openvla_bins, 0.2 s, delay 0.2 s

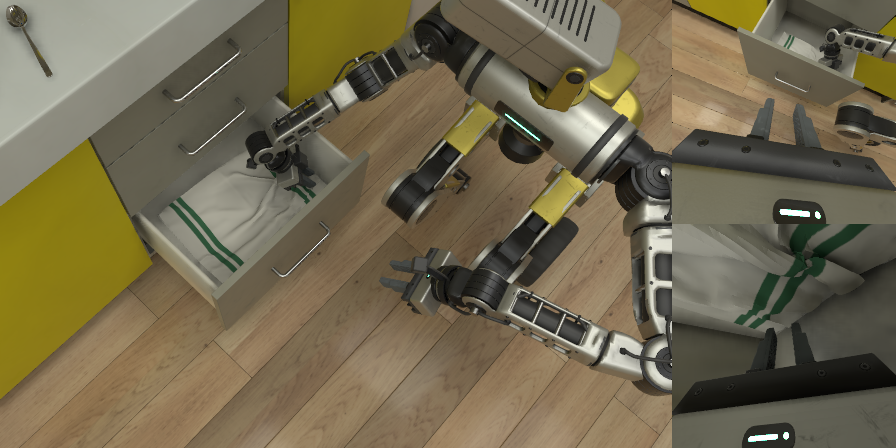R -67 -116 1760, 50 28 82, -12 -92 38, 22. L 104 93 1280, -65 -8 75, 52 -77 37, 28. Camera 1765, 6 -39 -92

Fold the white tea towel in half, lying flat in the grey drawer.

127 130 135 129 128 127 51 128 128 128 128 128 128 64
